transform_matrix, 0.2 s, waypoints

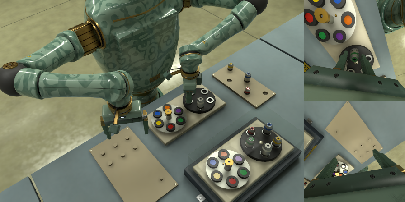R 431 -299 1042, 0 0 -100, -49 -87 0, 108. L 353 26 921, -1 -1 -100, -77 64 0, 39. Camera 936 -494 1764, -58 34 -74, 58 81 -8
right matrix: 0.869 -0.495 0.000 0.431 -0.495 -0.869 0.000 -0.299 0.000 0.000 -1.000 1.042; gripper: 0.108
left matrix: -0.642 -0.767 -0.010 0.353 -0.767 0.642 -0.005 0.026 0.011 0.004 -1.000 0.921; gripper: 0.039

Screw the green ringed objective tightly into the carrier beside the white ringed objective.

right matrix: 0.865 -0.502 0.000 0.432 -0.502 -0.865 0.000 -0.298 0.000 0.000 -1.000 1.043
left matrix: -0.642 -0.766 -0.010 0.353 -0.766 0.642 -0.005 0.027 0.011 0.004 -1.000 0.921; gripper: 0.032
